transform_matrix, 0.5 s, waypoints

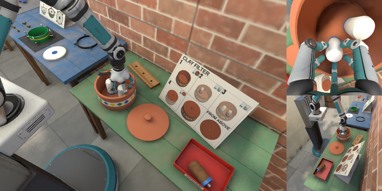R 493 -188 116, 0 0 -100, 94 -33 0, 59, tips 0 -37 147, 36 -11 147, 22 30 147, -22 31 147, -35 -12 146. Base. Camera 15 -578 805, 55 29 -78, 47 -88 0
matrix: 0.333 0.943 -0.001 0.493 0.943 -0.333 -0.001 -0.188 -0.001 0.000 -1.000 0.116; gripper: 0.059; thumb: 0.000 -0.037 0.147; index: 0.036 -0.011 0.147; middle: 0.022 0.030 0.147; ring: -0.022 0.031 0.147; little: -0.035 -0.012 0.146
base: 0.000 0.000 0.000

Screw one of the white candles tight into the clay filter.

matrix: -0.654 0.757 -0.004 0.493 0.757 0.654 -0.006 -0.188 -0.002 -0.007 -1.000 0.117; index: 0.035 -0.011 0.147; middle: 0.023 0.031 0.147; little: -0.037 -0.011 0.148
